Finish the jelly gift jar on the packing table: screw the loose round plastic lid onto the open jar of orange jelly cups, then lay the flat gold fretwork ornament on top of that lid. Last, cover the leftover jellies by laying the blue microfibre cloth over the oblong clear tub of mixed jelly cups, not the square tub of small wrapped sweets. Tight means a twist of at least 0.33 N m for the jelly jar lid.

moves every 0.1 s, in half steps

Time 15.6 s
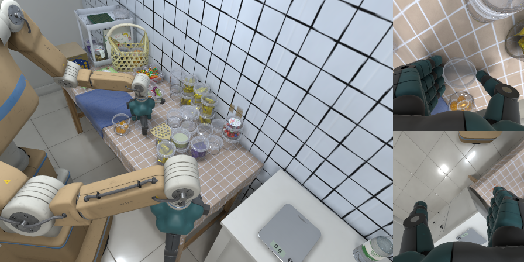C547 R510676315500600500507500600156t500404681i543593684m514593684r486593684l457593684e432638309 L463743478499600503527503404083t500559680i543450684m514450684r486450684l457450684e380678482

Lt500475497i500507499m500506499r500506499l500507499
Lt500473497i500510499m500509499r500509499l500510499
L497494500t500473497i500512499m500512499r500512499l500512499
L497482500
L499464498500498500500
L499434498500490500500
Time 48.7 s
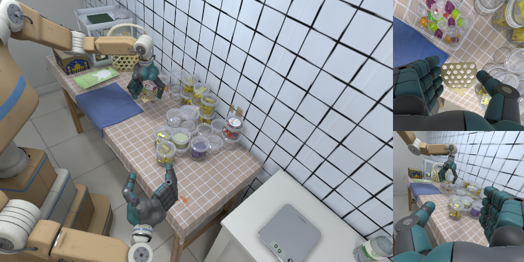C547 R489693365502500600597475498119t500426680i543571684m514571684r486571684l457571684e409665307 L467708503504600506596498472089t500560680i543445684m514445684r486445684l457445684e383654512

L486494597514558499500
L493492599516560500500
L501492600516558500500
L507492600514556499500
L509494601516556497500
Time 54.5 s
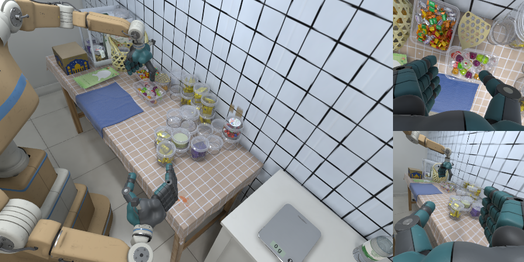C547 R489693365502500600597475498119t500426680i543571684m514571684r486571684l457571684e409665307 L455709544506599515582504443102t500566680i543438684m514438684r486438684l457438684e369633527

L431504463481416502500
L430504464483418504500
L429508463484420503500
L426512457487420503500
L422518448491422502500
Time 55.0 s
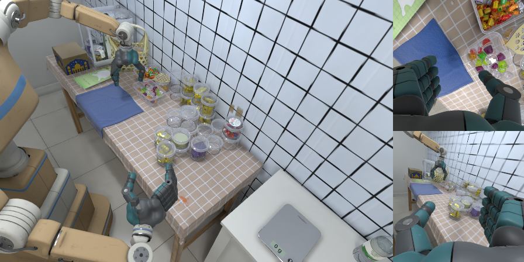C547 R489693365502500600597475498119t500426680i543571684m514571684r486571684l457571684e409665307 L436712533497600502599502517102t500566680i543438684m514438684r486438684l457438684e358623531

L421524443494428499500
L430536449497438500500
L446544459497450500500
L467540475498468501500
L483530488498484501500
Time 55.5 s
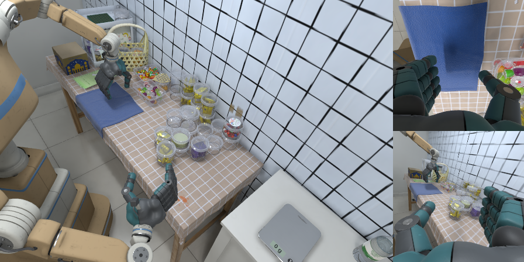C547 R489693365502500600597475498119t500426680i543571684m514571684r486571684l457571684e409665307 L420724521498600498576503565102t500566680i543438684m514438684r486438684l457438684e346623530

L495514497
hold
hold
hold
L499502498t500495500i500505500m500505500r500505500l500505500
L499512498t500489500i500510500m500510500r500510500l500510500
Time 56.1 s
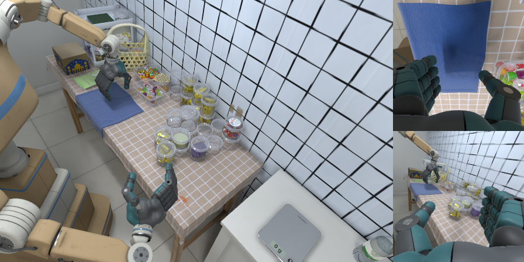C547 R489693365502500600597475498119t500426680i543571684m514571684r486571684l457571684e409665307 L420725521498600498575503566102t500566680i543438684m514438684r486438684l457438684e345627529

L501524502t500488500i500511500m500511500r500511500l500511500
L503534503t500488500i500511500m500511500r500511500l500511500
L503542503t500488500i500512500m500512500r500512500l500512500
L503544503t500488500i500512500m500512500r500512500l500512500
L501540502t500493500i500500499m500500499r500500499l500500499
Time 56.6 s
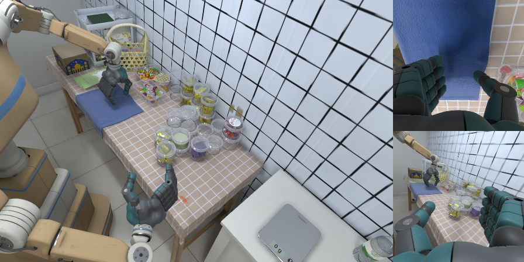C547 R489693365502500600597475498119t500426680i543571684m514571684r486571684l457571684e409665307 L421736522497600497576504565069t500550681i543456684m514456684r486456684l457456684e345641523

L500534500t500493499i500503499m500503499r500503499l500503499
L498524501t500498500i500503500m500503500r500503500l500503500
L497516500t500495500
L499508498t500498500i500501500m500501500r500501500l500501500
L499504498t500488498i500504499m500504499r500504499l500504499
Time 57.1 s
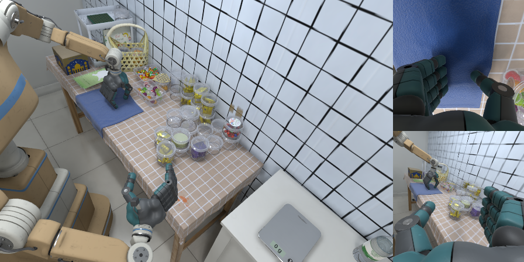C547 R489693365502500600597475498119t500426680i543571684m514571684r486571684l457571684e409665307 L422743522498600498576503565060t500545680i543459684m514459684r486459684l457459684e346647519

Lt500481496i500507499m500507499r500507499l500507499
Lt500481496i500508499m500508499r500508499l500508499
hold
Lt500494500i500505500m500505500r500505500l500505500
Lt500500501
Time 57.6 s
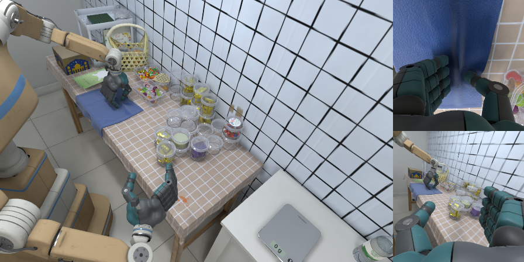C547 R489693365502500600597475498119t500426680i543571684m514571684r486571684l457571684e409665307 L422744522498600498576503565034t500527677i543467683m514467683r486467683l457467683e346648519

Lt500503502
Lt500503502
Lt500503502
Lt500504502
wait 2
Lt500497500i500503500m500503500r500503500l500503500
Lt500489497i500507499m500507499r500507499l500507499
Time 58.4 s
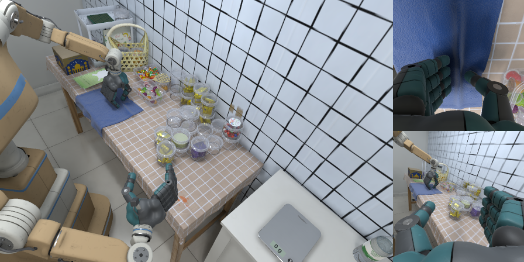C547 R489693365502500600597475498119t500426680i543571684m514571684r486571684l457571684e409665307 L422743522498600498576503565034t500529679i543469683m514469683r486469683l457469683e346648519

Lt500481493i500510498m500510498r500510498l500510498
Lt500481493i500510498m500510498r500510498l500510498
Lt500485495i500508499m500508499r500508499l500508499
Lt500490497i500507499m500507499r500507499l500507499
Lt500493498i500506499m500506499r500506499l500506499
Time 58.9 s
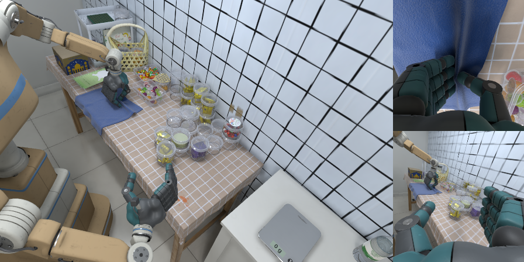C547 R489693365502500600597475498119t500426680i543571684m514571684r486571684l457571684e409665307 L422744522498600498576503565002t500509673i543481681m514481681r486481681l457481681e346648519

Lt500494499i500505499m500505499r500505499l500505499
Lt500494499i500505500m500505500r500505500l500505500
hold
Lt500493498i500505499m500505499r500505499l500505499
Lt500492497i500506498m500506498r500506498l500506498
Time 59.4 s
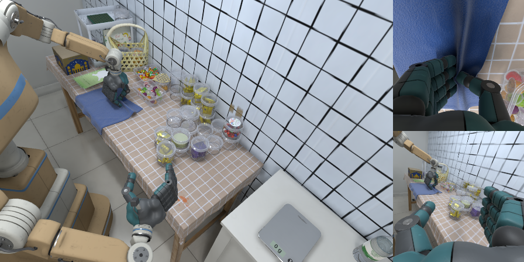C547 R489693365502500600597475498119t500426680i543571684m514571684r486571684l457571684e409665307 L421744522498600498575503566000t500508674i543484682m514484682r486484682l457484682e346648519

Li500507498m500507498r500507498l500507498
Lt500491497
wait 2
Li500507498m500507498r500507498l500507498
hold
Lt500490496
hold
Lm500508498r500508498
Li500508498l500508498
hold
Lt500489495i500508497m500508497r500508497
L499492498t500488495l500508497
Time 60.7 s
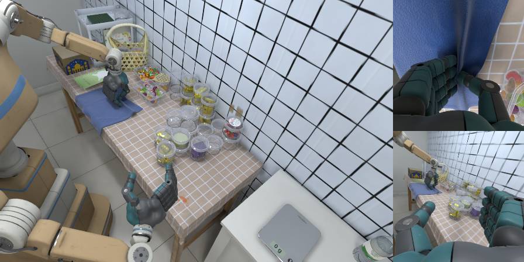C547 R489693365502500600597475498119t500426680i543571684m514571684r486571684l457571684e409665307 L421743522497600498575504566000t500509675i543485683m514485683r486485683l457485683e346648519

L497482497i500508497m500508497r500508497
L496460495
L496438495
L499422496502500499500
L506416495503500497500
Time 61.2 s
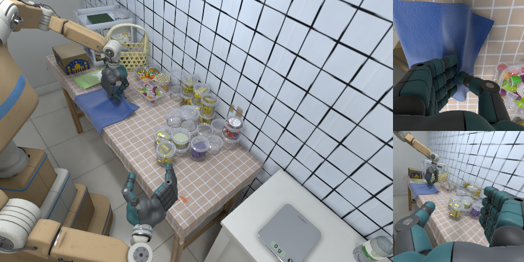C547 R489693365502500600597475498119t500426680i543571684m514571684r486571684l457571684e409665307 L421732522498600499575502566000t500509675i543485683m514485683r486485683l457485683e345636526

L517414496505500493500
L529416497507500492500
L533422496508500491500
L533430496508500491500
L526446497505500493500
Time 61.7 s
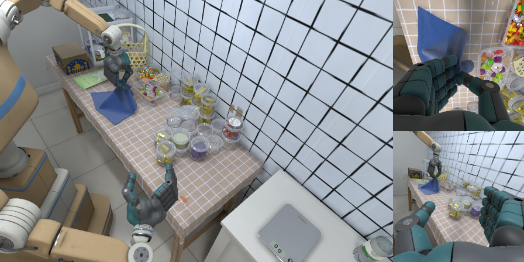C547 R489693365502500600597475498119t500426680i543571684m514571684r486571684l457571684e409665307 L430710521506600506575491566000t500509675i543485683m514485683r486485683l457485683e352611534

L516462497503500495500
L506478498
Ll500508497
hold
hold
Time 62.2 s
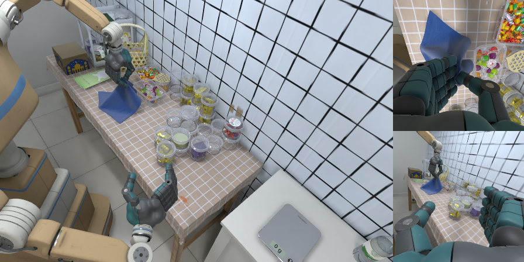C547 R489693365502500600597475498119t500426680i543571684m514571684r486571684l457571684e409665307 L432707521507599507575490565000t500509676i543485683m514485683r486485683l457485683e354604534

hold
hold
hold
hold
hold
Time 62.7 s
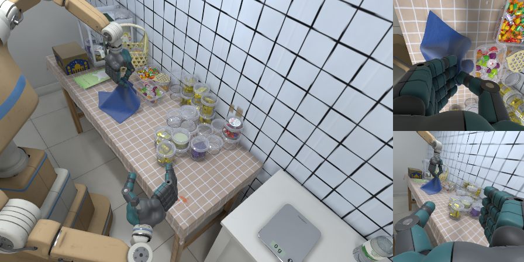C547 R489693365502500600597475498119t500426680i543571684m514571684r486571684l457571684e409665307 L432707521507599507575490565000t500509676i543485683m514485683r486485683l457485683e354604534

hold
hold
hold
hold
hold
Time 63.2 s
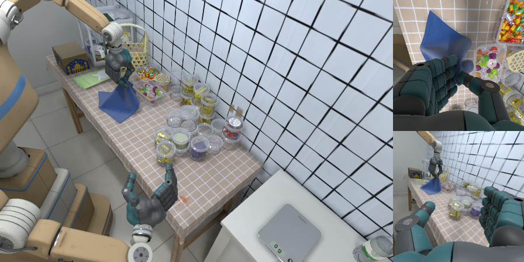C547 R489693365502500600597475498119t500426680i543571684m514571684r486571684l457571684e409665307 L432707521507599507575490565000t500509676i543485683m514485683r486485683l457485683e354604534

hold
hold
hold
hold
hold
